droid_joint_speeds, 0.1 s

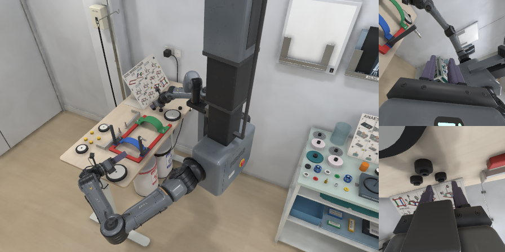R joints 88 29 -111 46 -32 -7 -63, 822 -352 929, 71 -7 -70, 9 100 0, 48. L joints 48 77 -50 102 -29 71 -69, 443 257 1134, -9 -100 -1, -62 5 78, 31. Torso joints 386. Base. Camera -469 832 2228, 47 -59 -66, -78 -62 -1

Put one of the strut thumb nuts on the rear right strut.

[-0.11, -0.11, -0.01, -0.20, 0.08, 0.06, -0.03, 0.49, 0.01, 0.00, 0.00, -0.01, -0.01, 0.00, 0.00, 0.67, 0.000, 0.000, 0.000, 0.00]
